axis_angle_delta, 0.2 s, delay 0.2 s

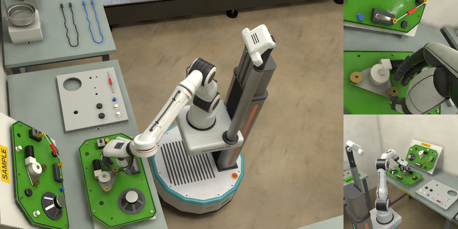R 590 291 80, 0 1 -100, 76 -65 -1, 35, tips 21 38 176, 34 94 178, 9 94 177, -14 57 94, -30 56 84. Base. Camera 689 1105 1601, -23 -55 -80, -96 26 9

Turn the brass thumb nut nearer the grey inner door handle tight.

position: -0.2 -0.2 -0.5; rotation: -0.48 0.09 -0.87 1.1; gripper: 3.5; thumb: 0.0 0.0 0.0; index: 0.0 0.0 -0.1; middle: 0.0 0.0 0.0; little: 0.0 0.0 0.0
base: 0.0 0.0 0.0
